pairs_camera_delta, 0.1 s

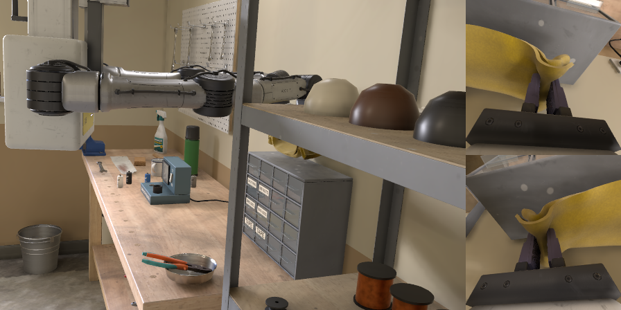R 238 -30 1433, 14 95 27, -36 -20 91, 15. L 167 -71 1611, 14 95 27, -37 -20 91, 15. Base. Camera 608, 7 -98 -19

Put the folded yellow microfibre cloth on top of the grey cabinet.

R: position x=+0 y=+6 z=+1 rotation rx=+0.0 ry=+0.1 rz=+0.0 grip=-7 | L: position x=+0 y=+6 z=+2 rotation rx=+0.0 ry=+0.5 rz=+0.1 grip=-7 | base forward=+0 left=+0 turn_left=+0.0
